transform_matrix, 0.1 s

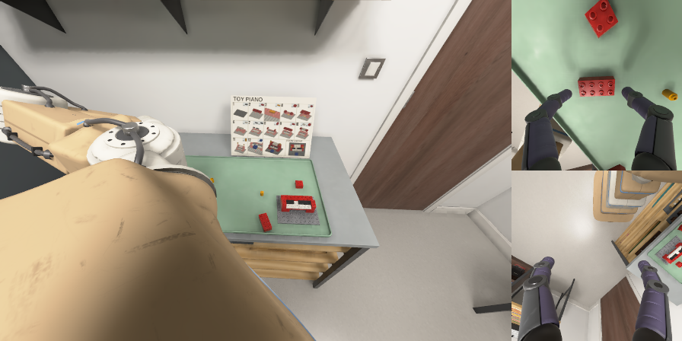R 282 -200 420, 0 0 -100, 0 100 0, 126, tips 0 -74 146, 0 74 147. L 32 559 48, 0 0 -100, 84 54 0, 77, tips 0 47 146, 0 -47 147. Base. Head 58 46. Camera 58 70 614, 37 59 -72, 84 -54 0
right matrix: -1.000 0.000 -0.003 0.282 0.000 1.000 -0.001 -0.200 0.003 -0.001 -1.000 0.420; gripper: 0.126; thumb: 0.000 -0.074 0.146; index: 0.000 0.074 0.147
left matrix: -0.543 0.840 -0.003 0.032 0.840 0.543 0.000 0.559 0.002 -0.003 -1.000 0.048; gripper: 0.077; thumb: 0.000 0.047 0.146; index: 0.000 -0.047 0.147
base: 0.000 0.000 0.000
head: 1.006 0.800

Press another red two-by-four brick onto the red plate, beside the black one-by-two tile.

right matrix: -1.000 0.000 -0.003 0.282 0.000 1.000 0.000 -0.200 0.003 0.000 -1.000 0.420
left matrix: -0.543 0.840 -0.003 0.034 0.840 0.543 0.000 0.558 0.002 -0.002 -1.000 0.048; gripper: 0.078
